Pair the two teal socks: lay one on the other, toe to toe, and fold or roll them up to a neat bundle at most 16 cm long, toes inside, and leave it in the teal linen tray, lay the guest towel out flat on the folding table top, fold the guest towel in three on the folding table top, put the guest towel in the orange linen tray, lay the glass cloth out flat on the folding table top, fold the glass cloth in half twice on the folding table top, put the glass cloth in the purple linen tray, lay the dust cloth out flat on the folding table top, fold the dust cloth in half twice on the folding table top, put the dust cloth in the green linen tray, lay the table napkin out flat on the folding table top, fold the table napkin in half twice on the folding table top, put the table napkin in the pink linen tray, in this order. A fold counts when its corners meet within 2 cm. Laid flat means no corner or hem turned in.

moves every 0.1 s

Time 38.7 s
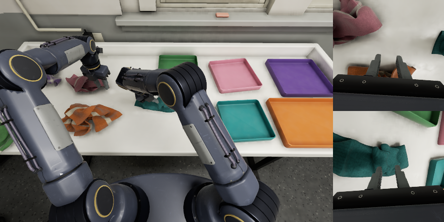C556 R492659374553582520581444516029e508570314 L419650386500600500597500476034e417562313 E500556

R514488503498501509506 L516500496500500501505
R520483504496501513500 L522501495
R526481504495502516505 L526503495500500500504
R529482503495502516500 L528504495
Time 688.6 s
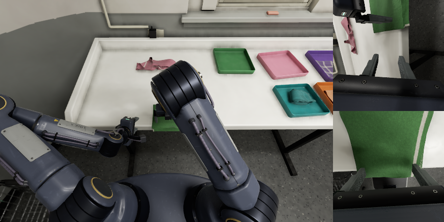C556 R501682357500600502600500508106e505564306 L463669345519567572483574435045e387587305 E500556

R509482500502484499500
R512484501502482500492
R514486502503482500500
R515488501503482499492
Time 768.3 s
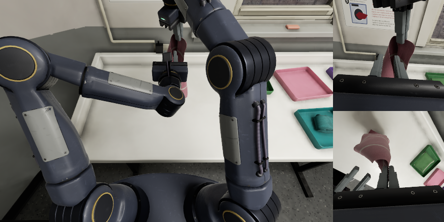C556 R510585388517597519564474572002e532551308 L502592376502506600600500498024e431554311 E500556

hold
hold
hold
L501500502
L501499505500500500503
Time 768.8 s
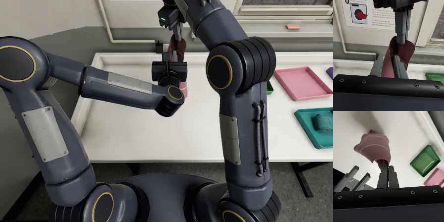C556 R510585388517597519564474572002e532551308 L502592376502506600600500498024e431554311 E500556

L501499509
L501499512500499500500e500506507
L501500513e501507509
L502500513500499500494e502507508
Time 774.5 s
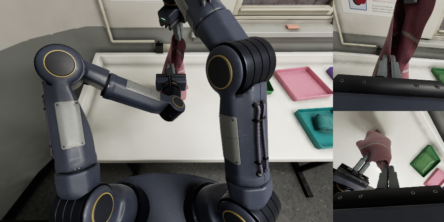C556 R510585388517597519564474572002e532551308 L503614383499508600600500501005e437567324 E500556

L500521494499499500500
L501521495e506515511
L501520495499500500500
L500521495
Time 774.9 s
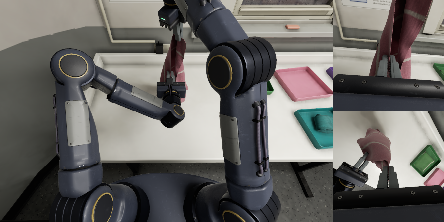C556 R510585388517597519564474572002e532551308 L503623381499509600600500501005e440572328 E500556

L500519495499500500500
L501516496
L501511497
hold
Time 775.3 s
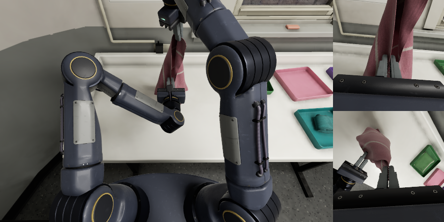C556 R510585388517597519564474572002e532551308 L503630380499510599600500501005e442576331 E500556

hold
hold
hold
L500500499
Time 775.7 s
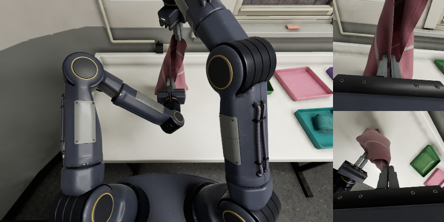C556 R510585388517597519564474572002e532551308 L503630380499510599600500501005e443577331 E500556

hold
hold
hold
hold
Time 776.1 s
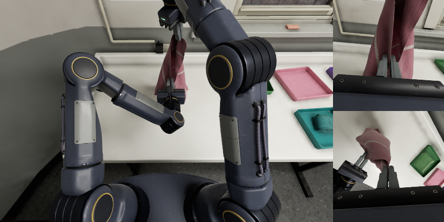C556 R510585388517597519564474572002e532551308 L503630380499510599600500501005e443577331 E500556

hold
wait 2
L499502498
L498505497499501500500
L496509496
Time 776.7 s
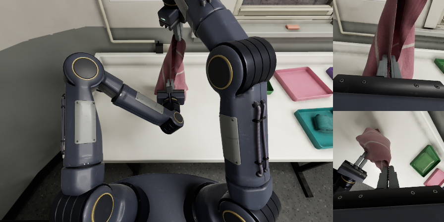C556 R510585388517597519564474572002e532551308 L503631380499510599600500501005e442577331 E500556

L496511496499502500500
L496513495499502500500
L495513494499502500500
L495512494499502500500e493508503
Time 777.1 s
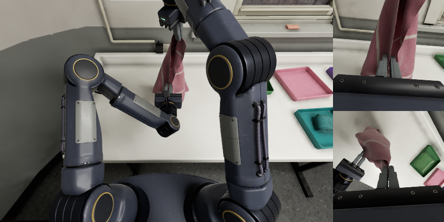C556 R510585388517597519564474572002e532551308 L501636378501512599600500499005e441579332 E500556

L495511494499502500500e492508503
L496509495499502500500
L497506496
hold
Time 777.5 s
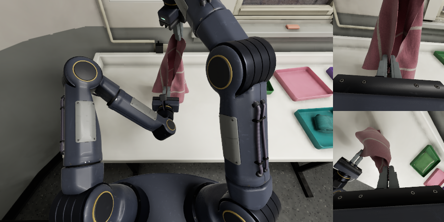C556 R510585388517597519564474572002e532551308 L499640376504514599600500496005e439582333 E500556

hold
hold
hold
hold
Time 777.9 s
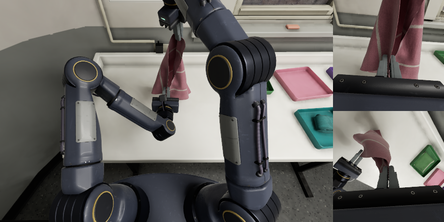C556 R510585388517597519564474572002e532551308 L499641376504514599600500496005e439582333 E500556

hold
hold
hold
hold
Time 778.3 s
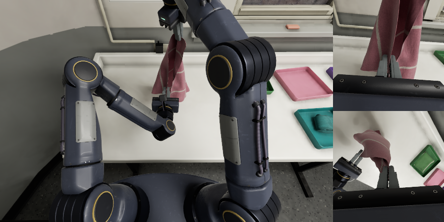C556 R510585388517597519564474572002e532551308 L499641376504514599600500496005e439582333 E500556

hold
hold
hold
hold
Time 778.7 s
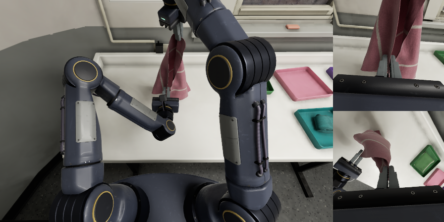C556 R510585388517597519564474572002e532551308 L499641376504514599600500496005e439582333 E500556

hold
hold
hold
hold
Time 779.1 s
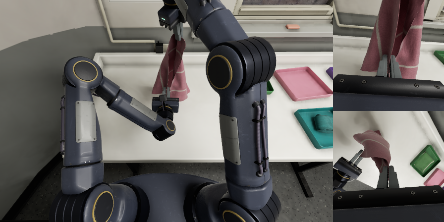C556 R510585388517597519564474572002e532551308 L499641376504514599600500496005e439582333 E500556

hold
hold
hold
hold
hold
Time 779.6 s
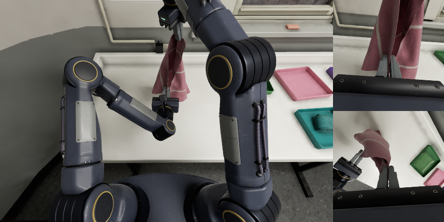C556 R510585388517597519564474572002e532551308 L499641376504514599600500496005e439582333 E500556

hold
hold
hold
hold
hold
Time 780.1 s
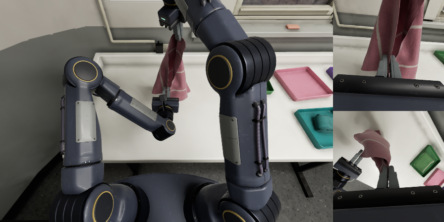C556 R510585388517597519564474572002e532551308 L499641376504514599600500496005e439582333 E500556

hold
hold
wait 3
L500501497499501500500
L500503495498501500500
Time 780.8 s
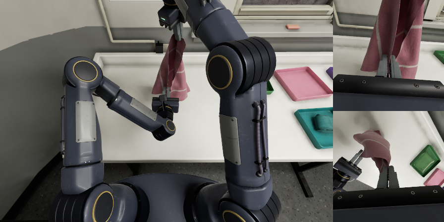C556 R510585388517597519564474572002e532551308 L499641376505514599600500495005e439582333 E500556

L500504494497500500500
L500505494497500500500
L500505495497500500500
L500505495497500500500
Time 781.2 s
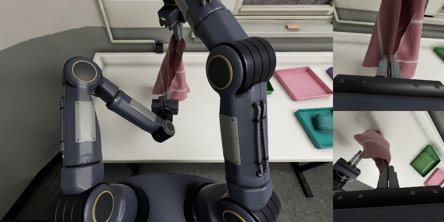C556 R510585388517597519564474572002e532551308 L499643374505518598600500495005e439582333 E500556

L500503496497500500500
L500502497
hold
hold
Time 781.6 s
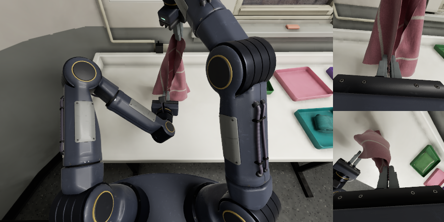C556 R510585388517597519564474572002e532551308 L499644373505521598600499495005e438582333 E500556

hold
L500499499500500500497
hold
hold
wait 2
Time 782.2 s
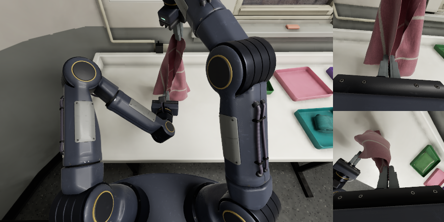C556 R510585388517597519564474572002e532551308 L499644373505521598600499495002e438582333 E500556

hold
L501499499500500500497
hold
hold
L500500498
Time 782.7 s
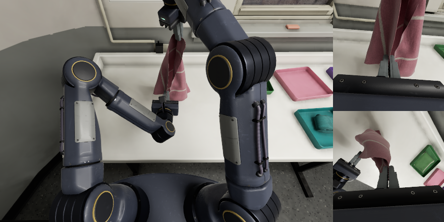C556 R510585388517597519564474572002e532551308 L499644373505521598600499495002e438582333 E500556

hold
hold
hold
hold
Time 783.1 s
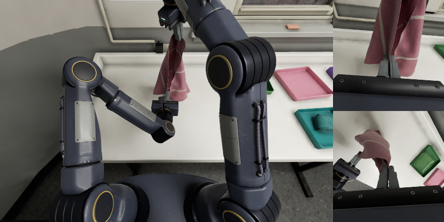C556 R510585388517597519564474572002e532551308 L499644373505521598600499495002e439582333 E500556

hold
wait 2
Le511487496
Le523474490
Le530468486
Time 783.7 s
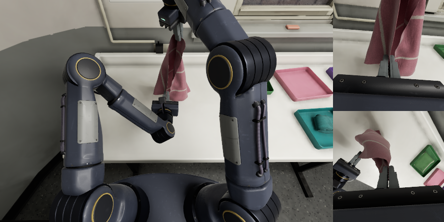C556 R510586388517597519564474572002e532551308 L499645373505521598600499495002e443577331 E500556

Le531470484
Le531474483
Le532476481
Le532479480
